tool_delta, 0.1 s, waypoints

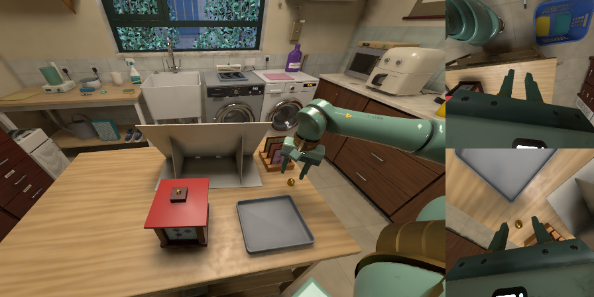R 239 395 371, -1 100 1, -89 -1 45, 49. L -423 226 -26, 1 100 1, -98 0 20, 24. Base. Head -31 38. Camera 502, 0 62 79, 100 0 0

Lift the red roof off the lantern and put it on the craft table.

R544520472501501492500 L500500501500500499500 B500500501 E503501
